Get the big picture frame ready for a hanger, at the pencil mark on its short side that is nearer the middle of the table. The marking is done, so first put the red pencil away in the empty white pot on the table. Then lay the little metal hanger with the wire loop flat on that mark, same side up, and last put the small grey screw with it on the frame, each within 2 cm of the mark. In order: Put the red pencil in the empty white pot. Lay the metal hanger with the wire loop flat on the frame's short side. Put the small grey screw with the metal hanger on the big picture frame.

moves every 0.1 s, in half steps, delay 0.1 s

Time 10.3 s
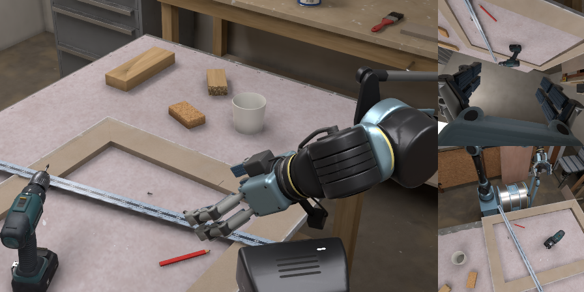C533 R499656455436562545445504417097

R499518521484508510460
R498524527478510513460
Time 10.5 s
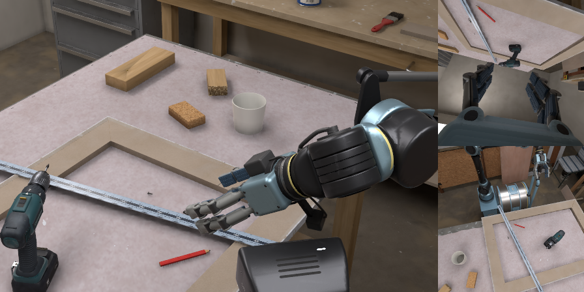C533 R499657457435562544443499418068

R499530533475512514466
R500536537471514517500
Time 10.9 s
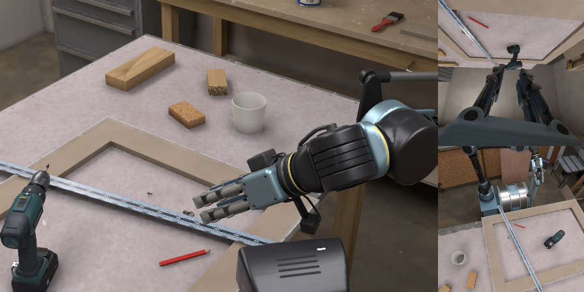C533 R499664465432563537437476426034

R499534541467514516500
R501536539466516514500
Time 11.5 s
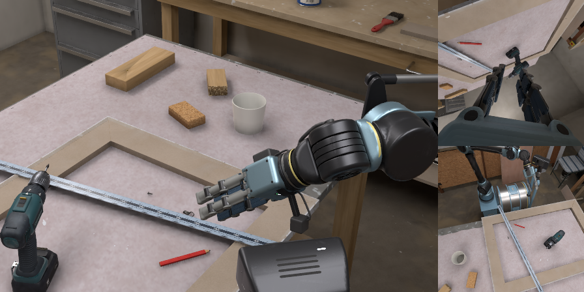C533 R500676479427564525433442453034

R501536541465516510500
R501536541465516508500
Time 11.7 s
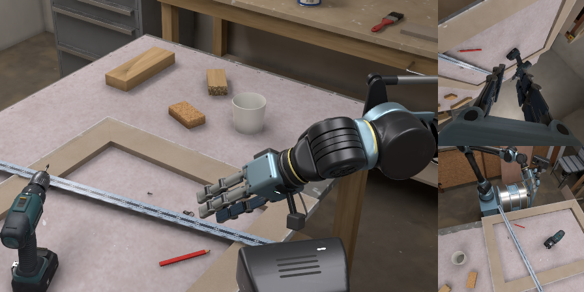C533 R500679482426564522433436462034

R501534541465516508500
R499536539464516506500
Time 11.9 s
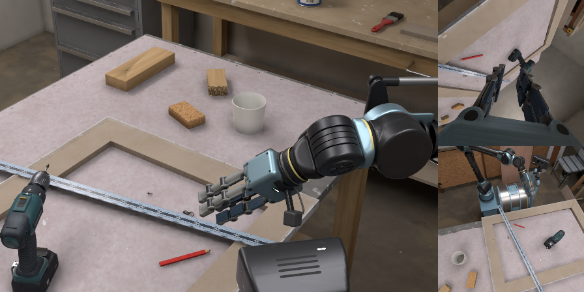C533 R500683487426565517433430474034

R501536539466516506500
R501536541466516504500
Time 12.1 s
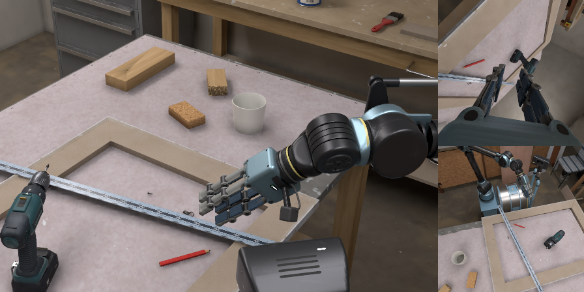C533 R500686491425565514434426487034

R501536541464516504500
R499536539464516502500
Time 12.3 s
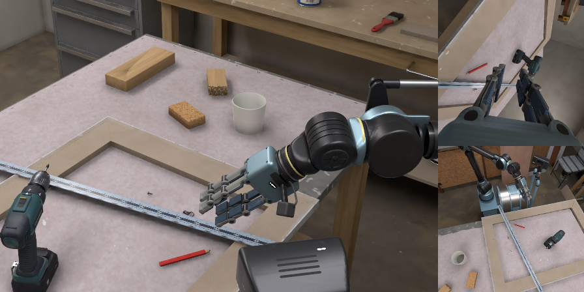C533 R500691496425565508435424504034

R499536539466516502500
R499536539465518500500
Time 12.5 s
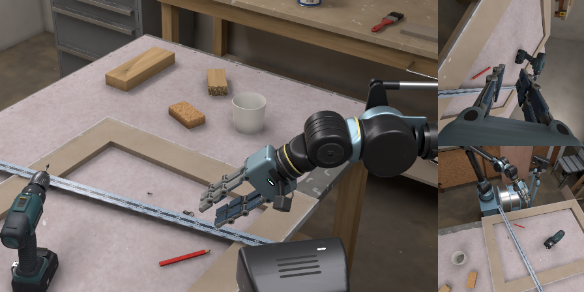C533 R500694500425565505436425514034

R501538541465518500500
R501536539465518500500
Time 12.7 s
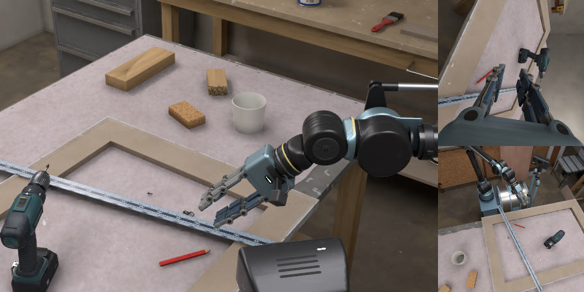C533 R500699505425566500437428530034

R501536541465516498500
R499536539466516496500
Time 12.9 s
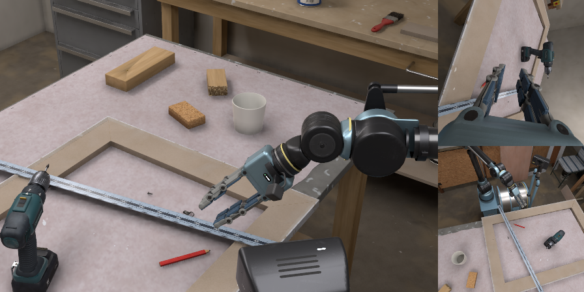C533 R500702510425566496439433543034

R499536541466516496500
R501536539466518496500
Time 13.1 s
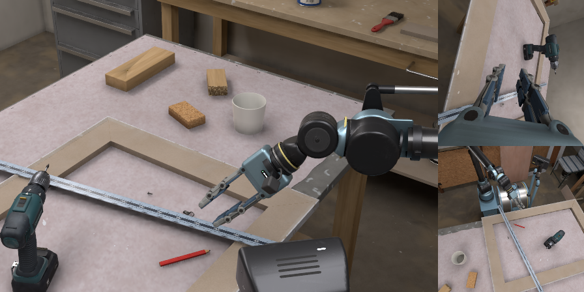C533 R500705513425566493440438551034

R501536541466518494500
R499538539465518492500
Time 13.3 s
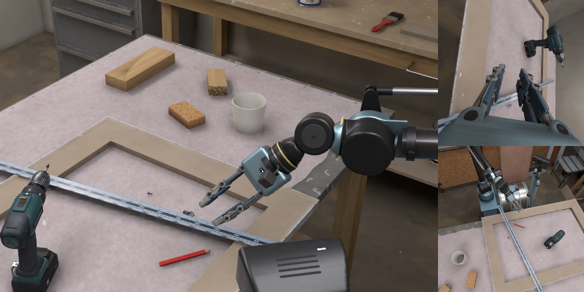C533 R501709517426566490443446562034

R499538541465518492500
R499538539467518491500
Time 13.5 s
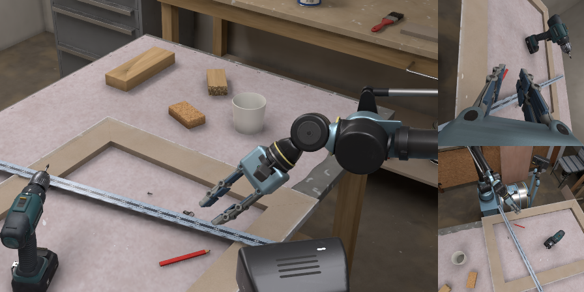C533 R501713522427567486446456572034

R497540540467518489500
R495544538467518489500
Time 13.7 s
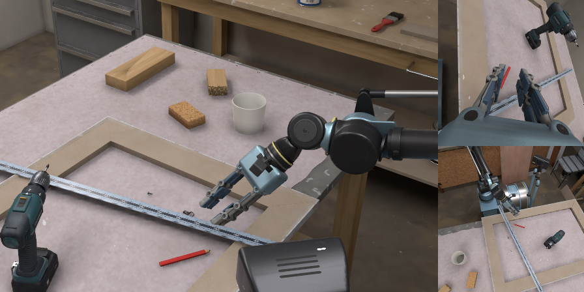C533 R501717526428567482449467580034

R490552535466518487500
R484558530468516487500
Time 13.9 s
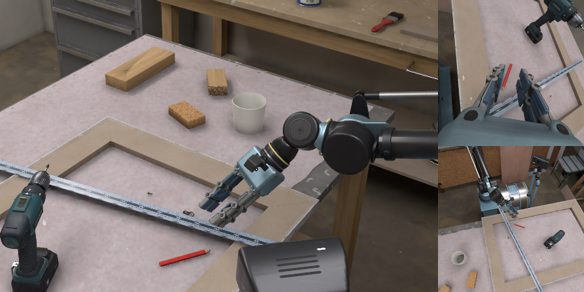C533 R500722530429567478454479586034

R478562521471514488500
R474564512477514489500
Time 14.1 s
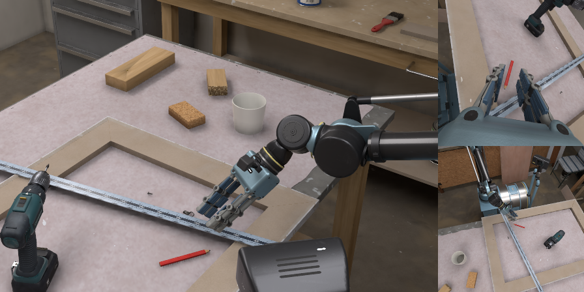C533 R498728533431567474457490590034

R476554502484510491500
R479540497492506494500
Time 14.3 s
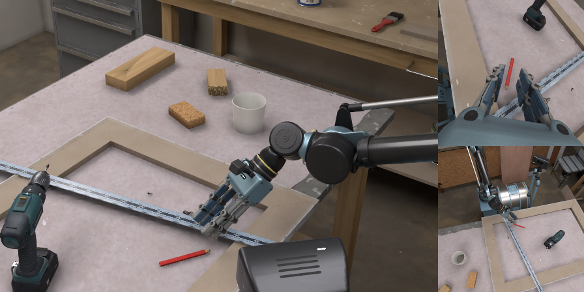C533 R495734533432568473461498592034

R484526493497502497500
R490516494
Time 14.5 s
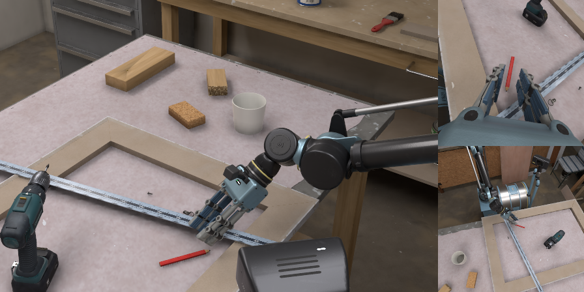C533 R494737533432568472462499592034

R495508497500500498500
hold
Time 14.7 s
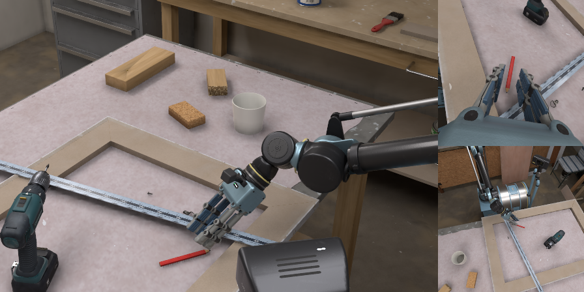C533 R493738532432568472462500592034

hold
R497498497500500500500
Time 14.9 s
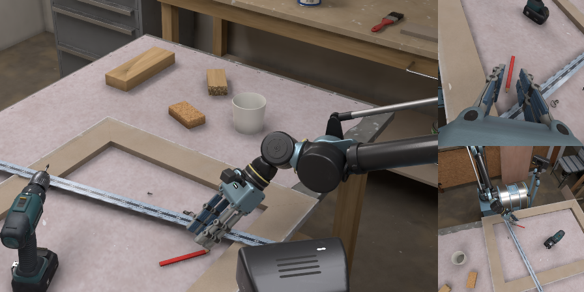C533 R493738533433568472462500592034

hold
hold
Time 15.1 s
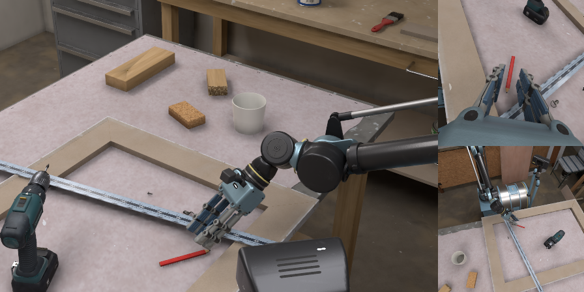C533 R493738532433568472462500592034

R500500498
hold
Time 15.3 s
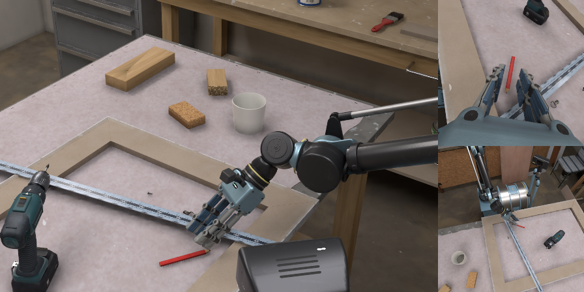C533 R493738532433568472462500592034

hold
hold
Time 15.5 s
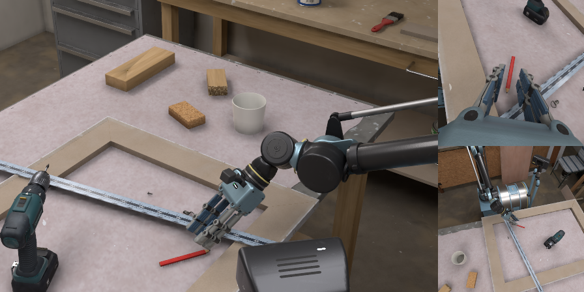C533 R493738532433568472462500592034

R497500497
hold
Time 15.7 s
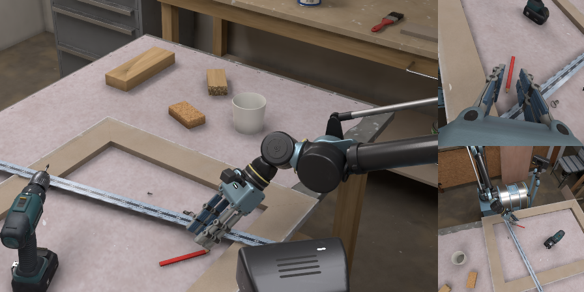C533 R493738532433568472462500592034

hold
hold
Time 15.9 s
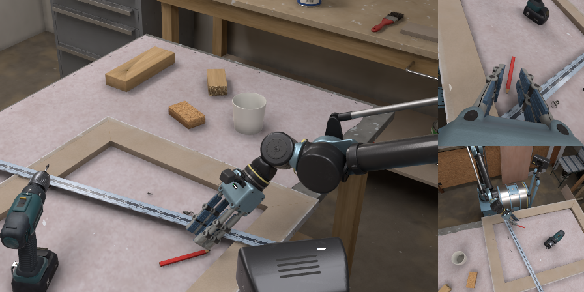C533 R493738532433568472462500592034

R496510499
R494522499
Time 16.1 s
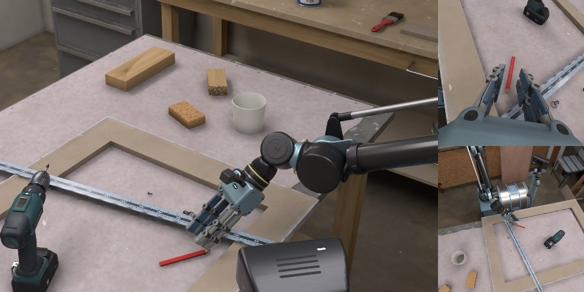C533 R492740532433568472462500592034

R494530499
R496530499
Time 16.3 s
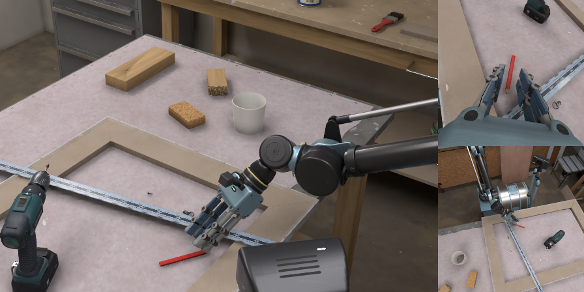C533 R492742532432568472462500592034

R496526499
R498520499
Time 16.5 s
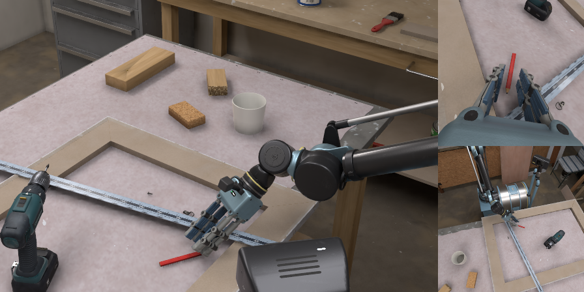C533 R492745532432568472462500592034

R500512498
R500508498
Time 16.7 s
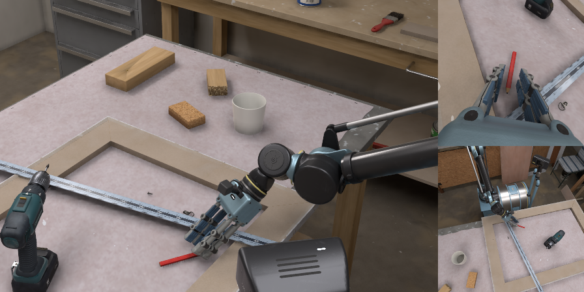C533 R492746532432568472462500592034

hold
R498502499
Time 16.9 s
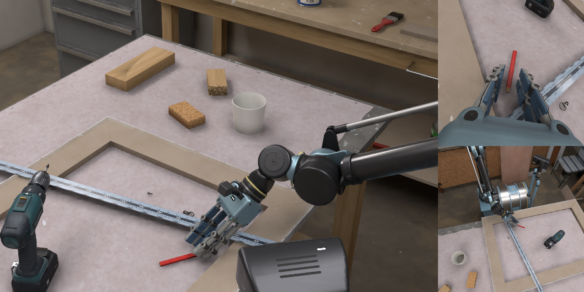C533 R492747532432568472462500592034

R498502499500502500490
R498502499500502500466
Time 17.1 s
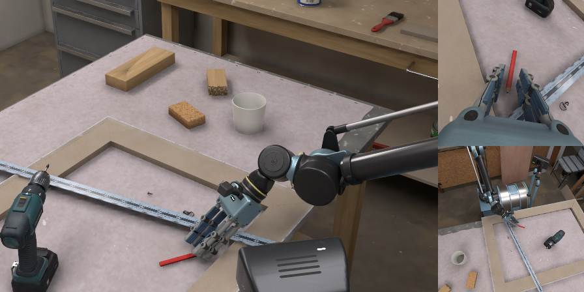C533 R492747532432568472462500593033

hold
hold
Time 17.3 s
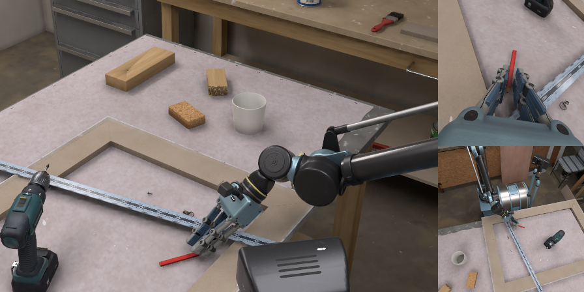C533 R492747532432568473463500593010

R500500498
hold
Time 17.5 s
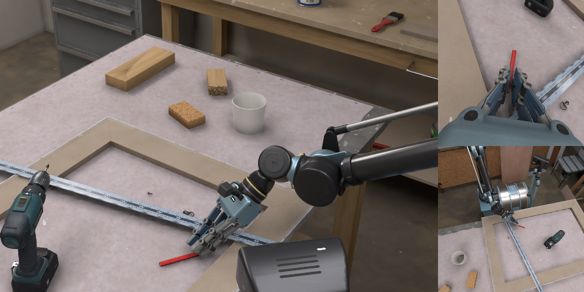C533 R492747532432568473463500593010

hold
hold
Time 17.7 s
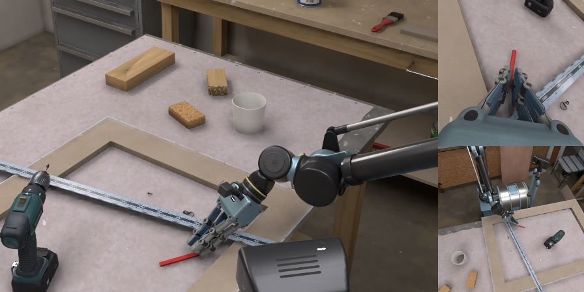C533 R492747532432568473463500593010

R499480506502500500500
R501458514504500501500
